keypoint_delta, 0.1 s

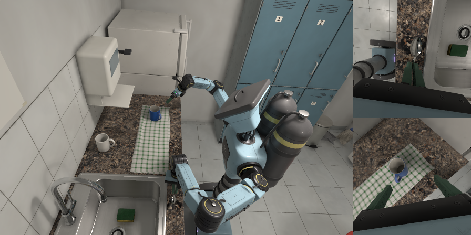R 34 861 1233, -46 85 25, 47 0 88, 110. L 71 1015 591, -2 99 -17, -99 1 14, 5. Camera 1064, 5 65 76, 100 -8 0

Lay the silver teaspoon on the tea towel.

R500500500 L480481538503500497492500498
